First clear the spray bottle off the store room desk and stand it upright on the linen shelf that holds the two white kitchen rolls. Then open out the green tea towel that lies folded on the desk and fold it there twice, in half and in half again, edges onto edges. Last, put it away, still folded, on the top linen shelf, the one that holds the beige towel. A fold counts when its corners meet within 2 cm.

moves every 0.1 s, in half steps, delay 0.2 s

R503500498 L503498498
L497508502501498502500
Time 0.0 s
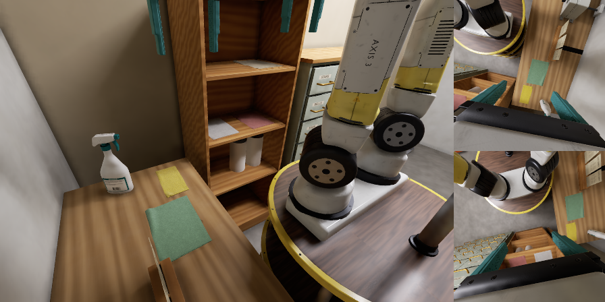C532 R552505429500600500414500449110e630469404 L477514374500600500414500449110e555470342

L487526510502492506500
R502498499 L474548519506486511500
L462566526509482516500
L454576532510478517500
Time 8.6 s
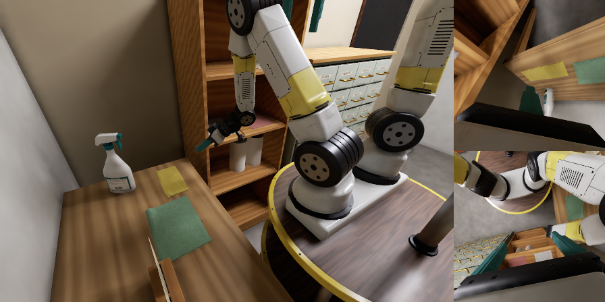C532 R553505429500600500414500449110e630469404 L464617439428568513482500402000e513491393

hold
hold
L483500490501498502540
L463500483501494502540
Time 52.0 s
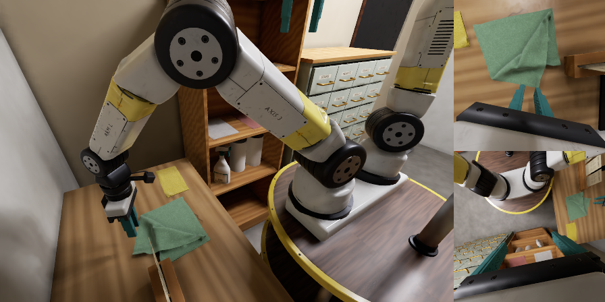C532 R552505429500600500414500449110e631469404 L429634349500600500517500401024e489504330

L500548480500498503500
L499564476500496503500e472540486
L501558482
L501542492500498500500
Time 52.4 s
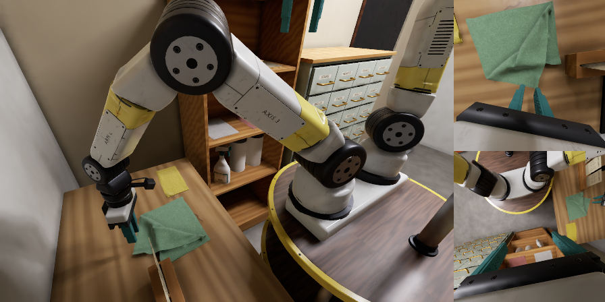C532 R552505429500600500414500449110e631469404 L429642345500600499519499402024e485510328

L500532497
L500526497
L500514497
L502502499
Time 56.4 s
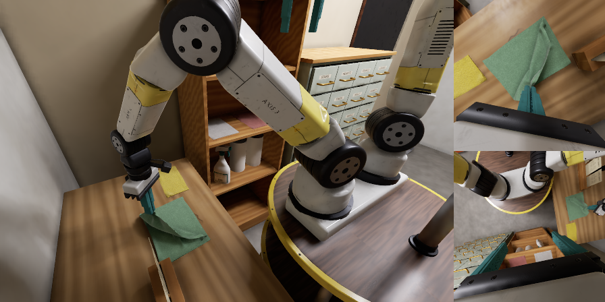C532 R552505429500600500414500449110e630469404 L438631371499600499470499405002e490500338

L534534579500538500500
L531548569501536502500
L528556554501534502500
L521552539500530500500
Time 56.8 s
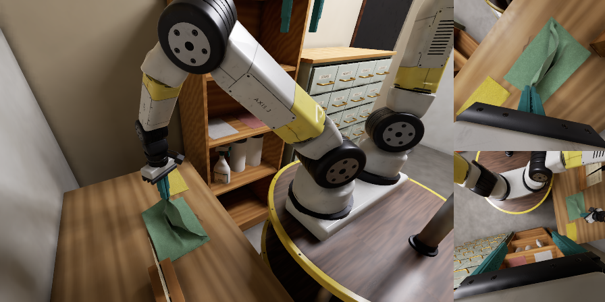C532 R552505429500600500414500449110e630469404 L445637389499600500444499417002e485504347

L516544528500524500500e471536519
L509538518501520502500
L507534510501516502500
L505518504
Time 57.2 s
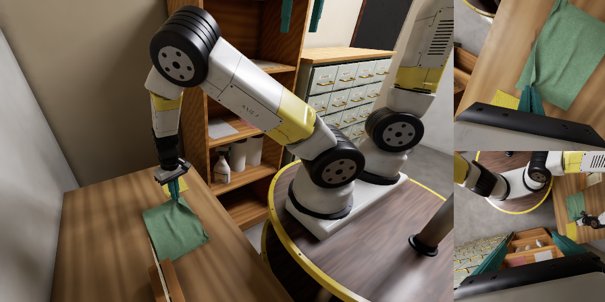C532 R552505429500600500414500449110e631469404 L449648397500600500428500431002e479512352

L503504500500502500500
hold
hold
L502498499500500500528
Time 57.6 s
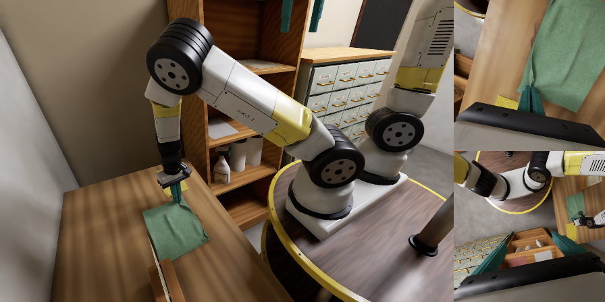C532 R552505429500600500414500449110e631469404 L449652398499600500424500435002e478513353

hold
hold
hold
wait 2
L503498500
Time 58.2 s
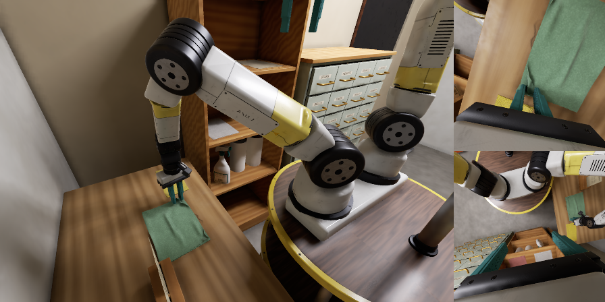C532 R552505429500600500414500449110e631469404 L449652398499600500424500435030e478513353

hold
L511498504
L522498513
L531494522
L535490524
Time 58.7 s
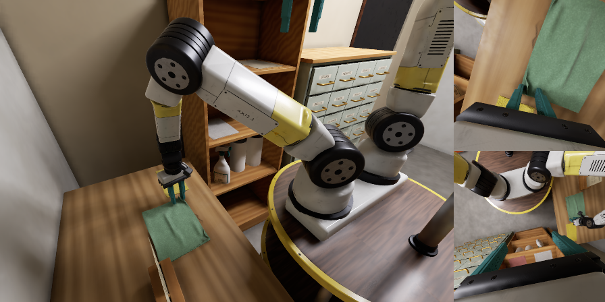C532 R552505429500600500414500449110e631469404 L451652399500600500424500435030e478513354

L532470513500494500500
L521438495500484500500
L513428473500476500500
L508444457502468499500
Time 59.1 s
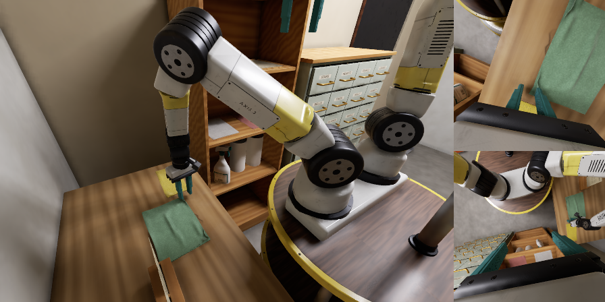C532 R552505429500600500414500449110e631469404 L457645402499600500428499431030e484506356

L505458449502464499500e533466463
L504460445500462500500e532470466
L505462446499462498500
L508464447499464498500
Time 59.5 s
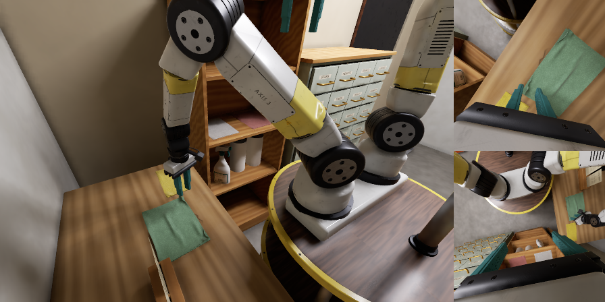C532 R552505429500600500414500449110e630469404 L458634391499600501449500414030e492496348

L509468448500464500500
L512474452500462500500
L515480457500462500508
L520486460500462500500
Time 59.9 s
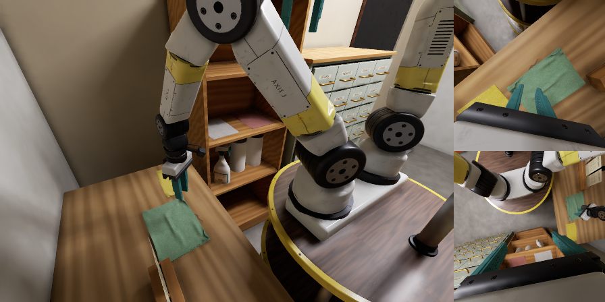C532 R552505429500600500414500449110e630469404 L460627380499600500475500403030e501489344

L526492461500462500500
L531498462499464498500
L534504465499464498500
L535510469500462500500
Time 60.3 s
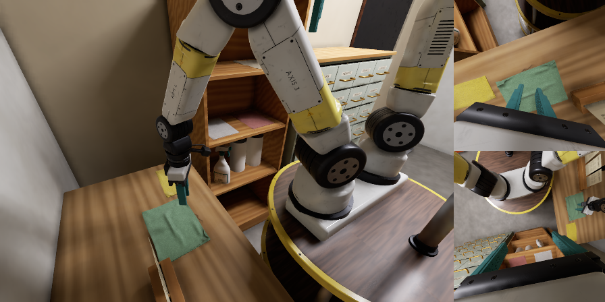C532 R552505429500600500414500449110e630469404 L465626371500600500504500400038e507485343

L536512468500462500500
L538512467500464500500
L539510469500464500500
L537510470500464500500
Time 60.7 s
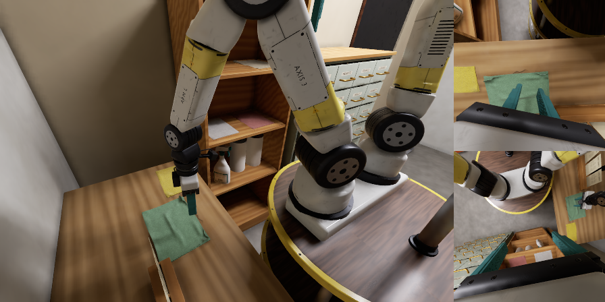C532 R552505429500600500414500449110e630469404 L473629364500600500533500406038e510483344

L532508476500470500500
L523506483500478500500
L513502490500488500500
L506500495500496500500
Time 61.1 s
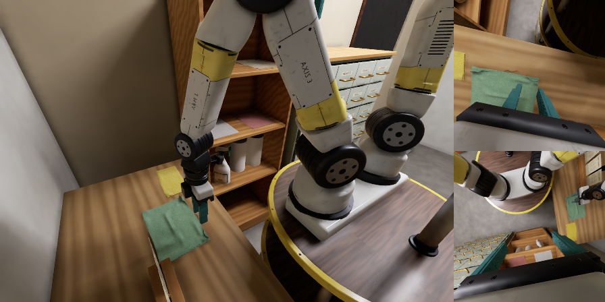C532 R552505429500600500414500449110e630469404 L479631359500600500554500416038e512482344

L503498498
hold
hold
L487506512500500500494e483510500
L468512531498500501500e466520511
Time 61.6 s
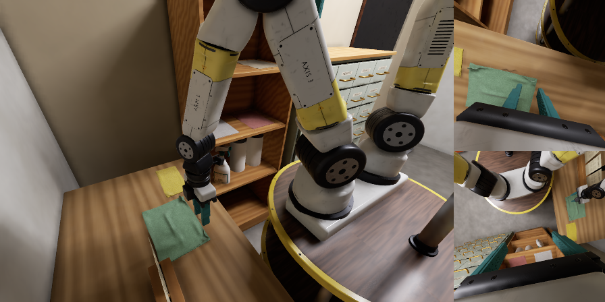C532 R552505429500600500414500449110e630469404 L480631359500600500555500417038e512482344

L450518547
L437522559
L432526566500500500494
L431526568
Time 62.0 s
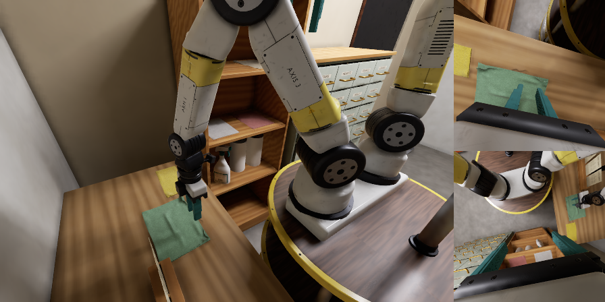C532 R552505429500600500414500449110e630469404 L469635369500600499555499417032e502488348

L430526567501500502494
L430526567
L433530564501500502494e449554532
L442534560e454556532
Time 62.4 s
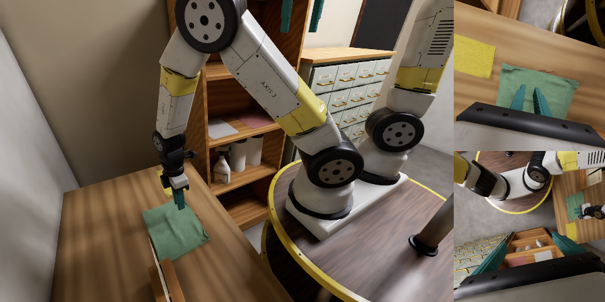C532 R552505429500600500414500449110e631469404 L453642384500600499555499417021e490499356

L468540544501500502495e464546532
L495540531e475534531
L517526523500500503497e490516527
L528510521e502500526
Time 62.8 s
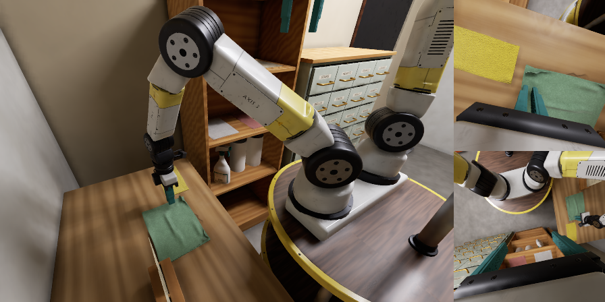C532 R552505429500600500414500449110e631469404 L445651394501600500555499417010e482509362

L535502524501500502497e507494527
L539500523
L537500523
L533498521
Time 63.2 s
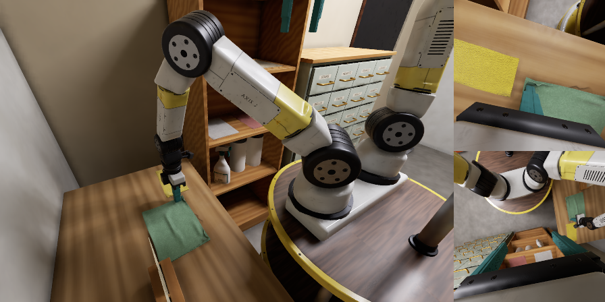C532 R552505429500600500414500449110e631469404 L452652400500600500555500417000e483508368

L529494516
L526486508
L523462488
L521442462
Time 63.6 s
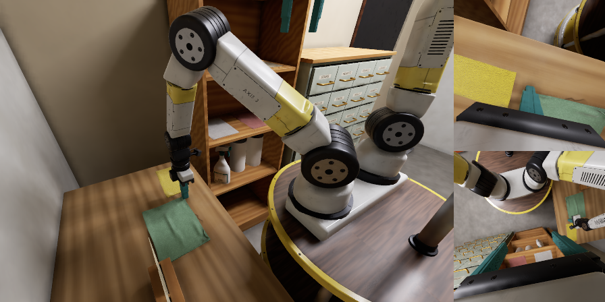C532 R552505429500600500414500449110e631469404 L458651403500600499555500417000e486505372

L523456431
L525482409
L525496399
L526502397e510488443
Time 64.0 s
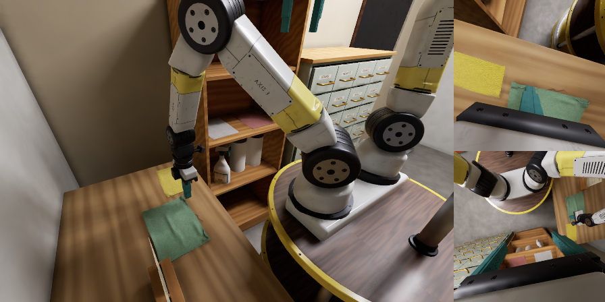C532 R553505429500600500414500449110e631469404 L463643389499600500555500417000e493496362

L527506395e507492442
L528508397
L526508401
L528512410
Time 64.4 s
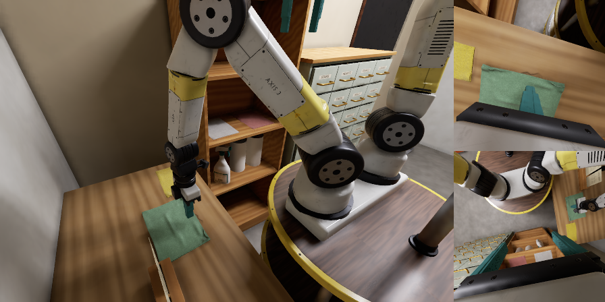C532 R552505429500600500414500449110e630469404 L468644366499600500555500417000e495494350

L530526436
L529536466
L530528493
L530514510
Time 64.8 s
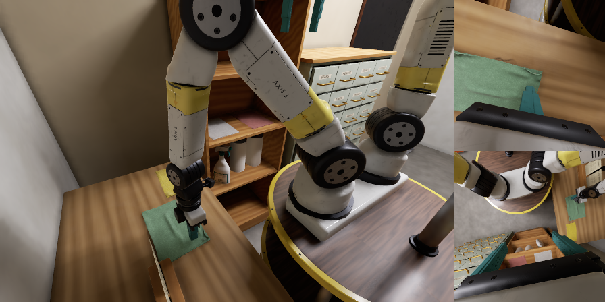C532 R552505429500600500414500449110e630469404 L474650352500600500555500417000e493496345

L534504519
L534500522
L533500521
L529498519
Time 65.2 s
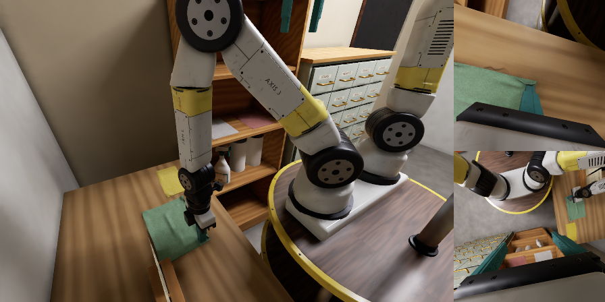C532 R552505429500600500414500449110e630469404 L481652356500600500555500417000e492497355

L522492516
L516480511500500500522
L498452504
L482426496500500500538
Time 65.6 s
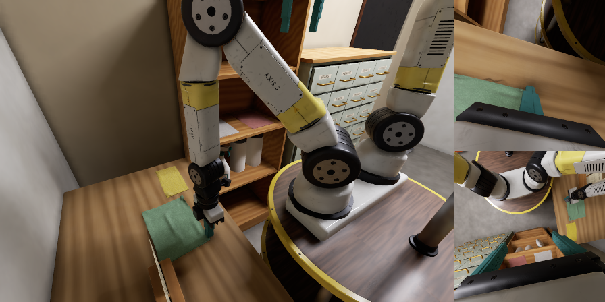C532 R552505429500600500414500449110e630469404 L485650359499600500555500417000e494494360

L474422492
L475436493
L487464500
hold
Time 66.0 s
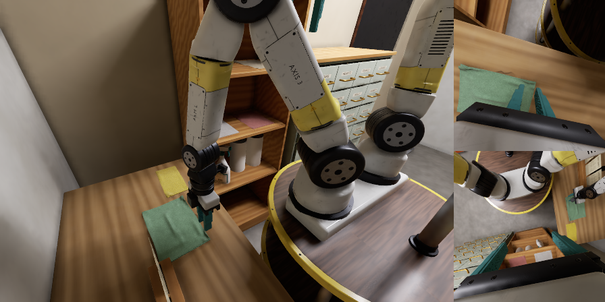C532 R553505429500600500414500449110e630469404 L480635358499600499555500417038e508484346

hold
hold
hold
L502498499
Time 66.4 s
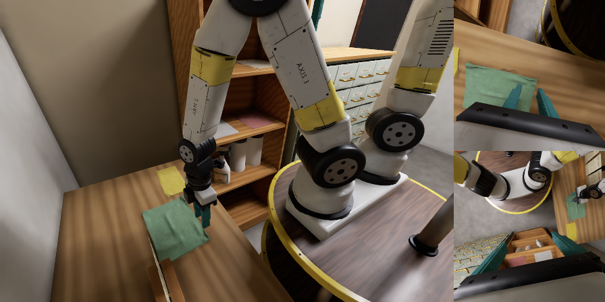C532 R552505429500600500414500449110e630469404 L480634358500600500555500417038e509484345

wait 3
L503510498e485510496
L503524498
L504532499
L504534499
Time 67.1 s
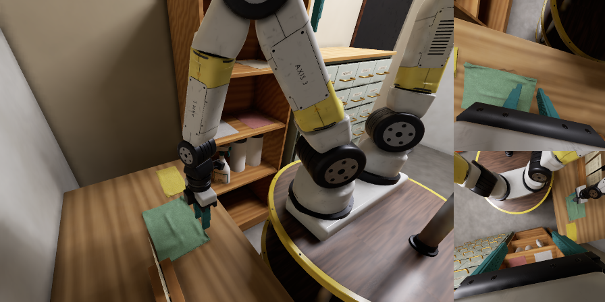C532 R552505429500600500414500449110e630469404 L480637358500600500555500417038e506485345

L503536498
L503534498500500500500
L503534498
L503534500
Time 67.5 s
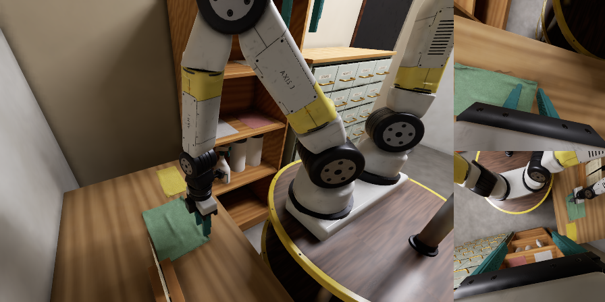C532 R552505429500600500414500449110e630469404 L480645358500600500555500417038e498491349

L503532500
L504526499
L503514498
hold
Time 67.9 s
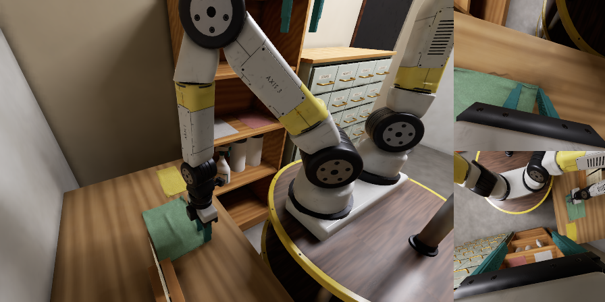C532 R552505429500600500414500449110e630469404 L480652358500600500555500417038e492497356

hold
hold
L503500500
hold
L502502499
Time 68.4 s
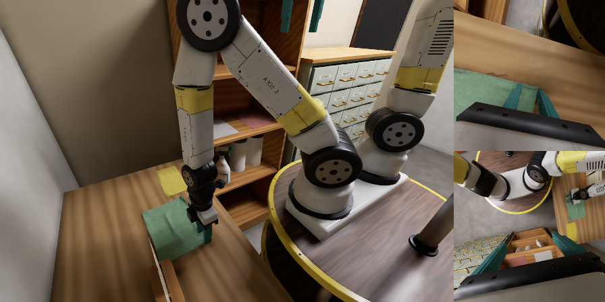C532 R552505429500600500414500449110e630469404 L480653358500600500555500417038e491497357

L502502499
L503502500500502500494
L500502503
L498502507
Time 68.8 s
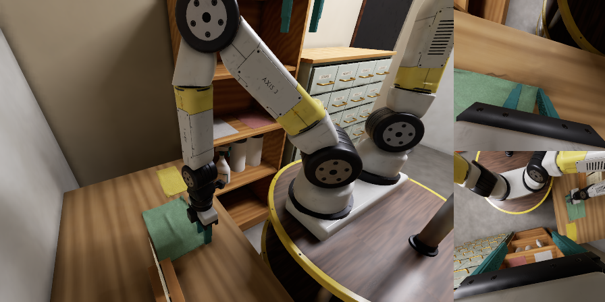C532 R552505429500600500414500449110e630469404 L480653358500600500555500417038e491498357

L496502508
L494502509500500500494
L496502511
L496502511500500500494
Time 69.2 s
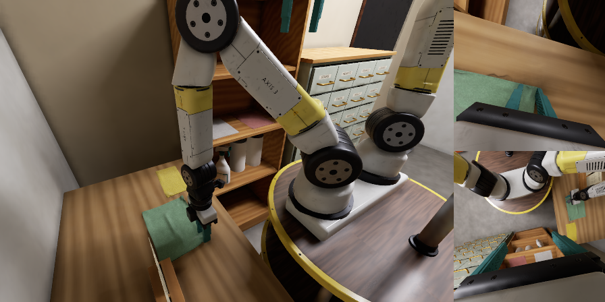C532 R552505429500600500414500449110e630469404 L480653359500600500554500416026e491498357

L494502509
L496502508500500500494
hold
L500502503500500500495
